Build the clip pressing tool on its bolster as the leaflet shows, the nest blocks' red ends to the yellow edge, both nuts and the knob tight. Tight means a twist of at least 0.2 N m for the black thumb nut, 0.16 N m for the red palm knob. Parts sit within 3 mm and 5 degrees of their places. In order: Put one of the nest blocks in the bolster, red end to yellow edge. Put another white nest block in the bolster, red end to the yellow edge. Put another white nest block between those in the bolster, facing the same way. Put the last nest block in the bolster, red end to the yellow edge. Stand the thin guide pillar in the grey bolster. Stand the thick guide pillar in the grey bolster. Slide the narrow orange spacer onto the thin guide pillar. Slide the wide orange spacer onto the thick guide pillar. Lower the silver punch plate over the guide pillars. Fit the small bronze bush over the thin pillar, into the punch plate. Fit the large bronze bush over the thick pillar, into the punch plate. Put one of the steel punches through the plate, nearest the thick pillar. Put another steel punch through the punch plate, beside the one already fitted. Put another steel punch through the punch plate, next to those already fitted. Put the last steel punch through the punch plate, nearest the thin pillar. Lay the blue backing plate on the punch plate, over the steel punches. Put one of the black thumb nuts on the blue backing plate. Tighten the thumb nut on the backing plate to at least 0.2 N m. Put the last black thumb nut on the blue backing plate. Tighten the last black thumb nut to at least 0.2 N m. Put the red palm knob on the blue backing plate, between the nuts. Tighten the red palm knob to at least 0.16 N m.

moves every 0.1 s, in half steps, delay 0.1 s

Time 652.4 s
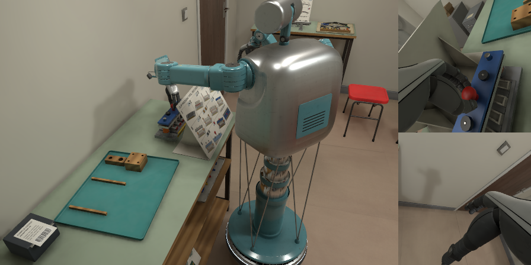C534 R562659669499600500450499586096t515488623i521606624m504606625e623663634 L461686597500600501437499578028t515475625i524432625m506433625e463623553

L499500498500402500500t501503500i500496500m500496500
L499500498500400500500i500498500
L499500498500400497500t500502500i500499500m500498500e473498414
L500500500502402499500t499501500i500499500
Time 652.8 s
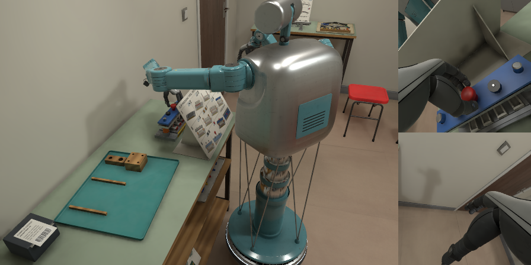C534 R562660669499600500449500586096t515488623i521606624m504606625e623663634 L461686597499600500401499516035t516478625i524428625m506429625e458624540

L500498500502402499500m500499500
L499498498502400499500
L499500498502400499500e495480410
L499500498502402499500
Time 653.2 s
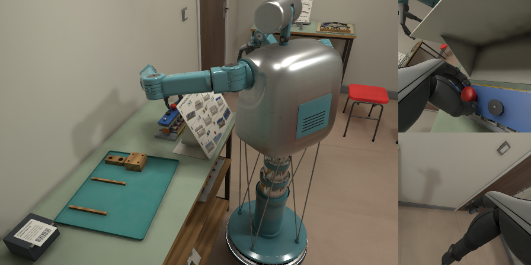C534 R562659669499600500449499586096t515488623i521606624m504606625e623663635 L461686597499600499421499439036t516479625i524428625m506427625e454622516

L500500500501410502500
L502500499501420502500
L503498500502438499500
L503498500503468498500
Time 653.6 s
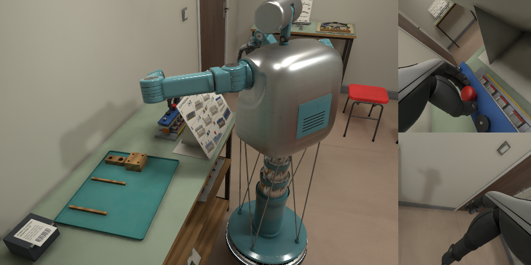C534 R562659669499600500450500586096t515488623i521606624m504606625e623663635 L461686597499600499472499404037t516479625i524428625m506427625e454619505

hold
hold
hold
L500500500500504500500t500494500i500504500m500505500
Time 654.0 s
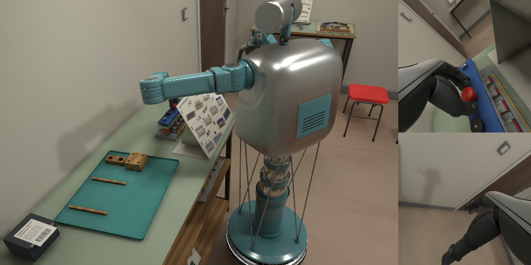C534 R562659669499600500450500586096t515488623i521606624m504606625e623663635 L461686597500600500480500402037t516479625i524428625m506427625e455619504

L500500500500508500500
L498502501500512500500i500504500m500505500
L498502501500518500500t500497499i500501500m500501500
L499502498498540501500t500489497i499504499m500504498
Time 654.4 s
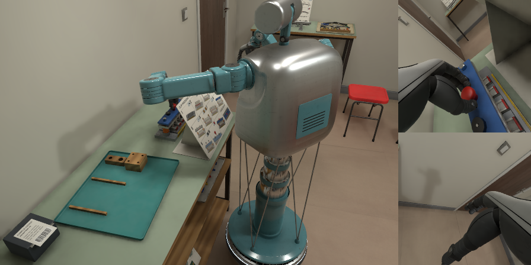C534 R562659669499600500450499586096t515488623i521606624m504606625e623663635 L461686597500600500474500404028t516475625i524432625m506432625e455619505

L500502500498566501500t501480494i499508498m500507497
L500500503500582500500t500479493i499509497m500509496
L501500502500596500500t500479493i499510497m499510496
L501500502500608500500
